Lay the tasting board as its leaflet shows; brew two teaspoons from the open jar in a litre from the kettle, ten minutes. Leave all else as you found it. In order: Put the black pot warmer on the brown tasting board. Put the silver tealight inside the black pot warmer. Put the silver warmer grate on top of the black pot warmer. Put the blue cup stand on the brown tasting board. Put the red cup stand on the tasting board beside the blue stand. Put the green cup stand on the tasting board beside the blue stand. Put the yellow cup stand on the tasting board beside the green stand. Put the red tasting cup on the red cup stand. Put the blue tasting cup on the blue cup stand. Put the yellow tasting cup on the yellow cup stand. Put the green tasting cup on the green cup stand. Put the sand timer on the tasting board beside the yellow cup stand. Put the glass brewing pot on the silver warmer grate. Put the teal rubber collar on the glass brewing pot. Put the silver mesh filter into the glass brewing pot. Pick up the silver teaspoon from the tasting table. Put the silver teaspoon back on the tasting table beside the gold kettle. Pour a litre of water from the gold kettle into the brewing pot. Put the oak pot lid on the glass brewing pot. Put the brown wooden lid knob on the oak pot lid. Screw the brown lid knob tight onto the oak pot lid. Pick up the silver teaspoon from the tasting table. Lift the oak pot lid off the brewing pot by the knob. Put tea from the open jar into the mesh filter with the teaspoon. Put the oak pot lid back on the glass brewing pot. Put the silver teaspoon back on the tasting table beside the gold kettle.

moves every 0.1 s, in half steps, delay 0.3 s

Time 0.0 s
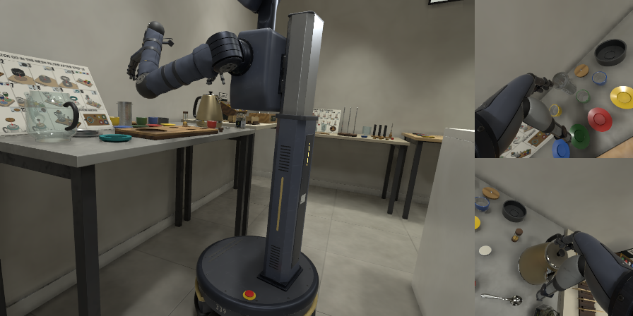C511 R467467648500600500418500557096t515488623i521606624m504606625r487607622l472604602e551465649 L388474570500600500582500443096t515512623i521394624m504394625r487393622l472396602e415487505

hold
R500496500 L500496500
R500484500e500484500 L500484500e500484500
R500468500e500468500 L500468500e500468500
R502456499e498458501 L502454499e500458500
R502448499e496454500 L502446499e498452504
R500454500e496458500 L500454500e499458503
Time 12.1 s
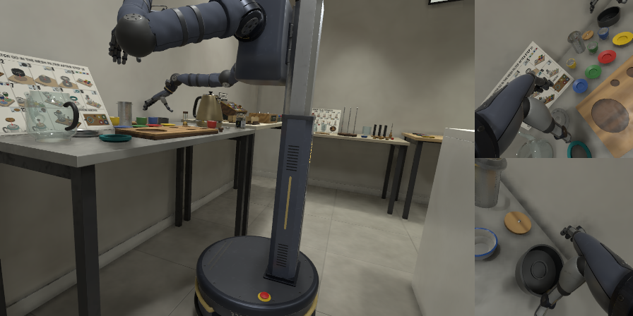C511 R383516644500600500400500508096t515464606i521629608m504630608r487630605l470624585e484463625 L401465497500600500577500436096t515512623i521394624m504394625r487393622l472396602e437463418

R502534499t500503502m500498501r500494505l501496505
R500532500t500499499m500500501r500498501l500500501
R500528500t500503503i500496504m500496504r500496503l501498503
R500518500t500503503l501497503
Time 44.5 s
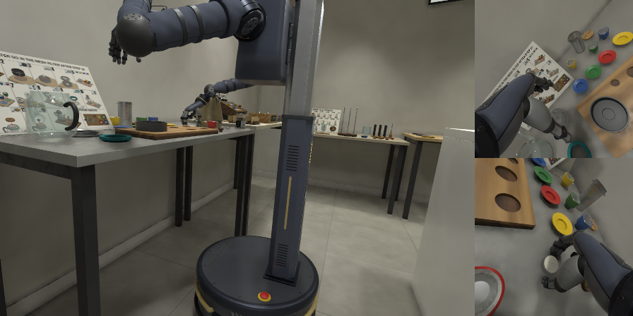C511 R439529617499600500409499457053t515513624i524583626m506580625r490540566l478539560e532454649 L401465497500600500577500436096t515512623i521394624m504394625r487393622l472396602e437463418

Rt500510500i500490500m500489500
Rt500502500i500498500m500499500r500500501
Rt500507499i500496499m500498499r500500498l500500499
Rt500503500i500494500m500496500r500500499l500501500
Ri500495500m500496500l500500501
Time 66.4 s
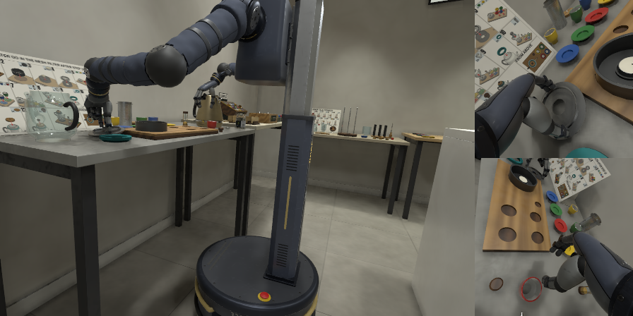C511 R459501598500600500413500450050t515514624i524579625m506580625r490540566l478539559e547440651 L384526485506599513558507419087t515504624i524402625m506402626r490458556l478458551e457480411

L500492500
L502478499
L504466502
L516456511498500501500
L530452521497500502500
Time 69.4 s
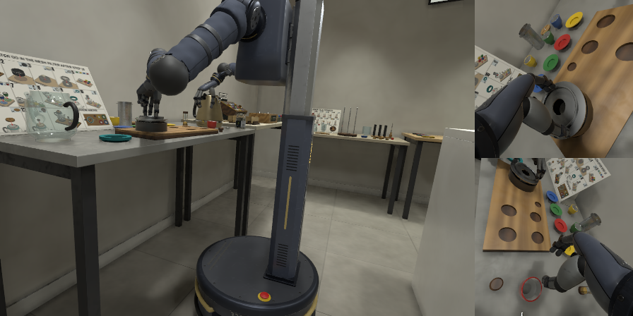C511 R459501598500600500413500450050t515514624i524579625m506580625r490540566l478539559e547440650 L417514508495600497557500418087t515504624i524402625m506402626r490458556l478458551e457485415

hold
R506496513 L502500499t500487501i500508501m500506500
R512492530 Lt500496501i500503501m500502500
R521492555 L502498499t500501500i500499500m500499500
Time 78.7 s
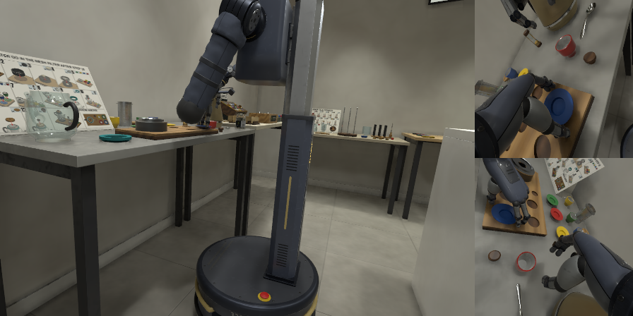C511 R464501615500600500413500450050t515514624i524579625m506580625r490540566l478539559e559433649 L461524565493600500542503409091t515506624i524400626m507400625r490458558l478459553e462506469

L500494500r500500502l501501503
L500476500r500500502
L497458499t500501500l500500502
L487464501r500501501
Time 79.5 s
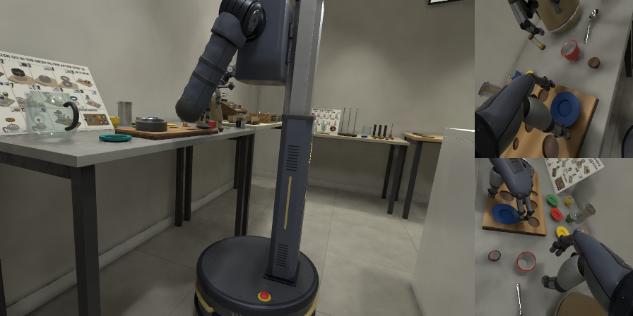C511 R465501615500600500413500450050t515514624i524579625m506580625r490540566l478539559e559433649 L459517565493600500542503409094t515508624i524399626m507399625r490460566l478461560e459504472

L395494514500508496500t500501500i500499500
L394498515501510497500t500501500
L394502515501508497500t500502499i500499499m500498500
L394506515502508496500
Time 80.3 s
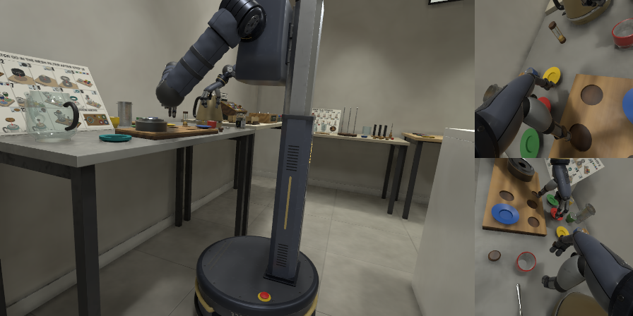C511 R464501615500600500413500450050t515514624i524579625m506580625r490540566l478539559e559433649 L420515571498600499532500405096t515510623i524399626m507396625r490460566l478461560e443492474

L463524505500502500500
L485514502
hold
hold
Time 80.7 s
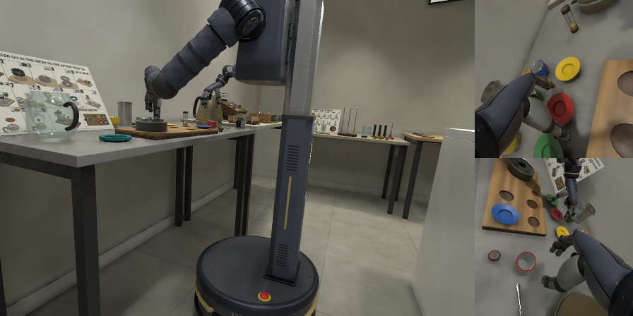C511 R464501615500600500413500450050t515514624i524579625m506580625r490540566l478539559e559433649 L400522574500600499527499404096t515510624i524400626m507395625r490460566l478461560e438486479

hold
L500510500t500499500i500497499m500502500
L500520500503500501500t500497501i500499499m500504500
L500522500t500493502i500498500m500502501l501500499
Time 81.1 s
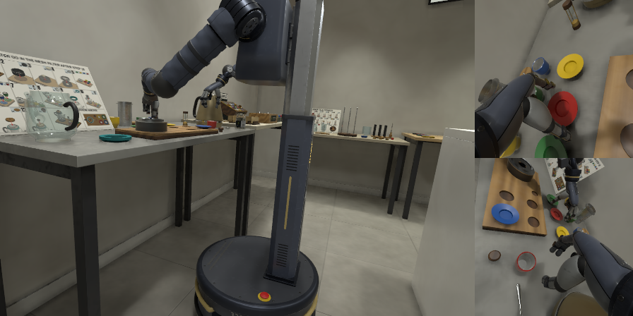C511 R464501615500600500413500450050t515514624i524579625m506580625r490540566l478539559e559433649 L399523574500600500527500404096t515510624i524400626m507395625r490460566l478461560e438486479

L500520500t500498500i500498499m500502500l501500500
L500512500t500495501i500497499m500502500l500500499
L502504499t500492501i500501500m500505500r500499498l500499498
Lt500502500i500500499m499500500r500499500l500499500
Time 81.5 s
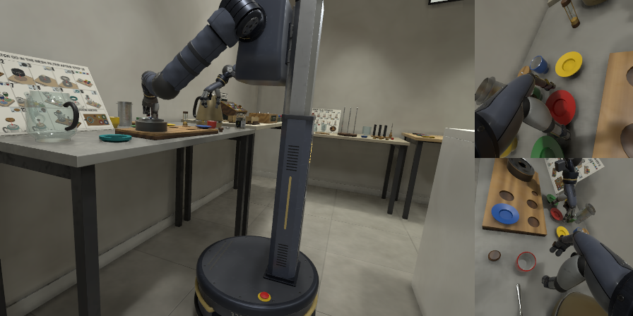C511 R464501615500600500413500450050t515514624i524579625m506580625r490540566l478539559e559433649 L399526574500600501527501404092t515506625i523400626m507398626r490460566l479461560e439487479

L500500500t500500499i500503500m500503500r500500501l500500501
Lt500494499i500510500m500510500
Li500511500
Lt499500500i500501500m500501500
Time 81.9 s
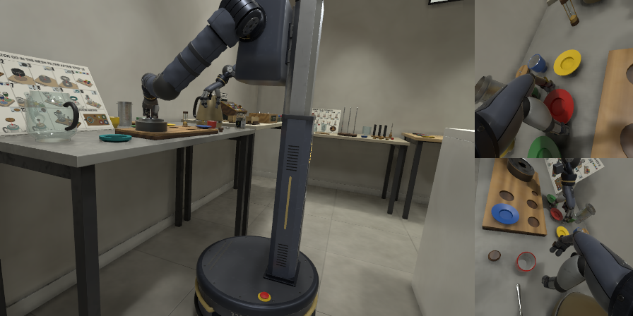C511 R464501615500600500413500450050t515514624i524579625m506580625r490540566l478539559e559433649 L399528574500600501527501404088t515503625i523401625m506401626r490459565l479460559e439487479

Lt500496501i500501500m500501500r500500498l501500499
Lt500489501i500503501m500503500r500500497l501500497
Lt500487500i500507500m500506499
Lm500506499r500500497l501500497
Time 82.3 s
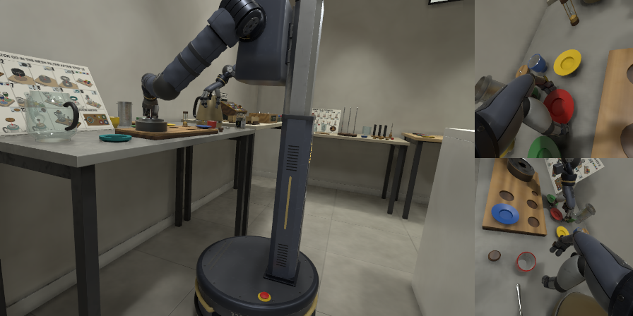C511 R464501615500600500413500450050t515514624i524579625m506580625r490540566l478539559e559433649 L399528574500600501527501404077t515500625i524407626m506408626r490460566l478461560e439487479

Lr500500497l501499497
Lt501489500i499506500m500506500
Lt501488500r500500497l500500498
Ll500500498
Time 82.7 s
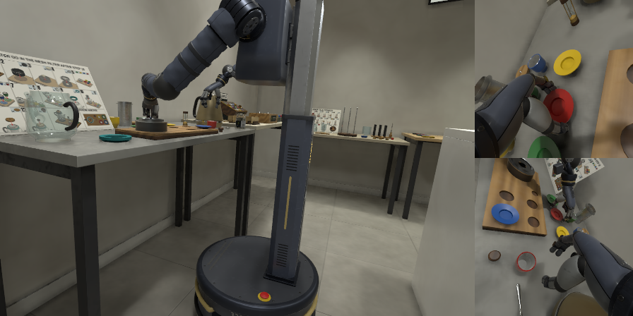C511 R464501615500600500413500450050t515514624i524579625m506580625r490540566l478539559e559433649 L399528574500600501527501404073t515497625i524409625m506409625r490460562l479461556e439487479

Lr500499497l500500498
hold
Lr500499498l500499498
hold
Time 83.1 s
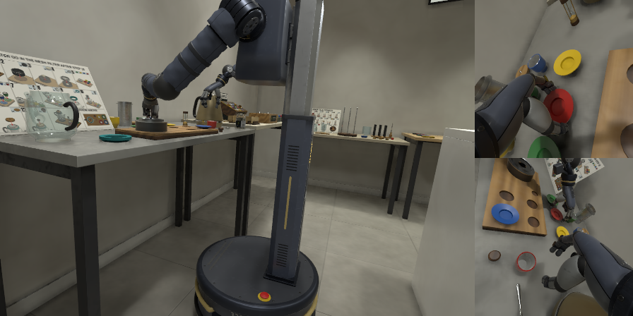C511 R464501615500600500413500450050t515514624i524579625m506580625r490540566l478539559e559433649 L399528574500600501527501404073t515497625i524409625m506409625r490460558l479460553e439487479

L500496500
L500492500r500499499l500499499
L502480499
L508466495
L534454479501498502500r499498499
L561452462500494500500
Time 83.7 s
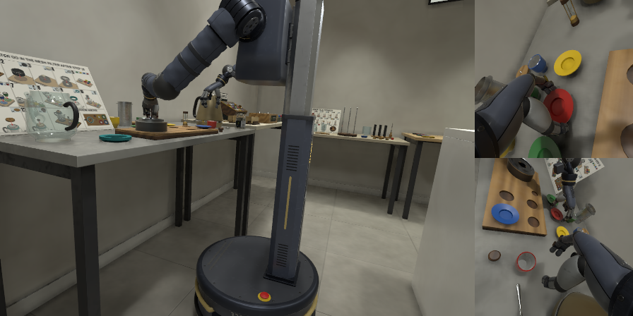C511 R464501615500600500413500450050t515514624i524579625m506580625r490540566l478539559e559433649 L399527574500600501527501404073t515497625i524409625m506409625r490459556l478459551e439487479

L581464452500492500500
L589478446500492500500e522528441
L594492446499492498500
L592498447499490498500
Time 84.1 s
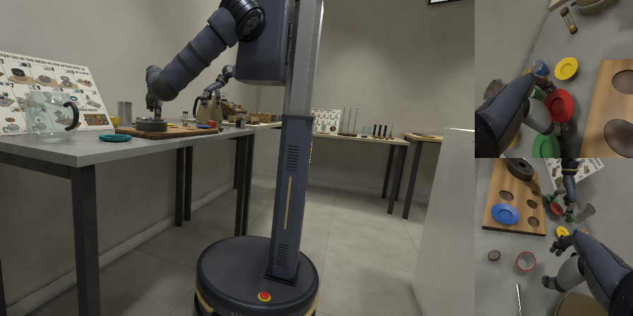C511 R464501615500600500413500450050t515514624i524579625m506580625r490540566l478539559e559433649 L406518570499600501529501404073t515497625i524409625m506409625r490457556l478458550e439489473

L594502446499490498500
L594506446499492498500
L589510446499492498500
L582514451499494498500
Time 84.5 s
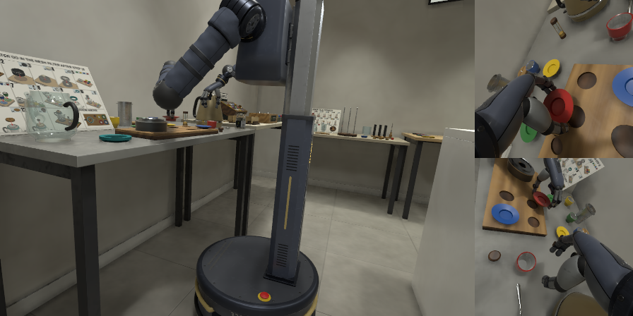C511 R464501615500600500413500450050t515514624i524579625m506580625r490540566l478539559e559433649 L428515557499600502536502407073t515497625i524409625m506409625r490457555l478458550e448497458

L560514464499496498500
L537514479
L516510492
hold
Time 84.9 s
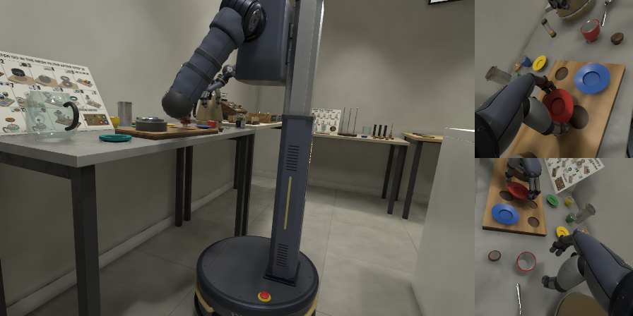C511 R464501615500600500413500450050t515514624i524579625m506580625r490540566l478539559e559433649 L445517547499600502541502409073t515497625i524409625m506409625r490457555l478458550e456502450

L500500500t499489500
L500498500500498500500
hold
hold
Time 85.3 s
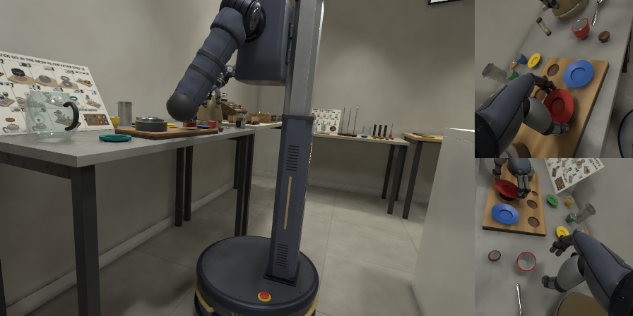C511 R464501615500600500413500450050t515514624i524579625m506580625r490540566l478539559e559433649 L450519544500600502542502409073t515497625i524409625m506409625r490457555l478458550e459503447

L502504499498500501500
L502508499
L502514499499500503500
L502516499498500504500
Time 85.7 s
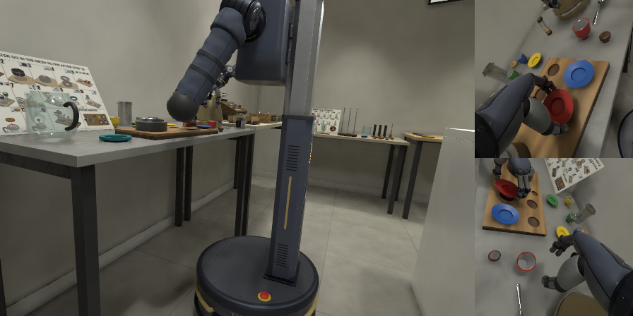C511 R464501615500600500413500450050t515514624i524579625m506580625r490540566l478539559e559433649 L450519544500600502543502410073t514497625i524409625m506409625r490457555l478458550e460503447

L502518499
L500516500t501488501
L500512500
L500506500
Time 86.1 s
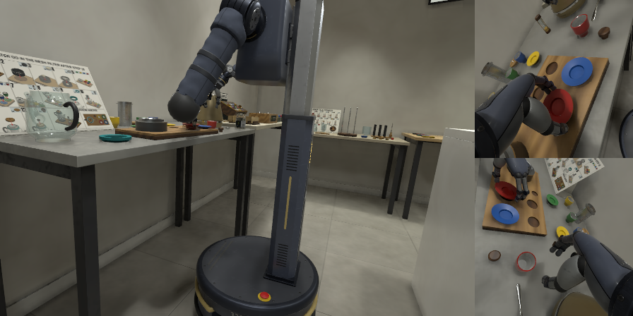C511 R464501615500600500413500450050t515514624i524579625m506580625r490540566l478539559e559433649 L450522544497600500543501410073t514497625i524409625m506409625r490457555l478458550e461503447

L500502500
L500502500
hold
hold
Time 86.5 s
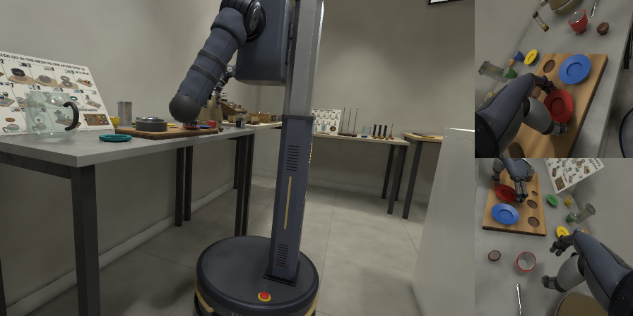C511 R465501615500600500413500450050t515514624i524579625m506580625r490540566l478539559e559433649 L450524544497600500543501410073t515497625i524409625m506409625r490457555l478458550e461504446

Lt501494500i500503500m500503500
Lt501500500i500500501m500501500
Lt500502500i500498500m500498500
Lt500502500i500497500m500497500
Lt500503500i500496499m500496500
Lt500507500i500492500m500492500r500501502l500501501
Lt500506500r501504503l501502505
Lr500501505l500501504
Lt500501500r500501504l501502504
Lr500500506l501501504
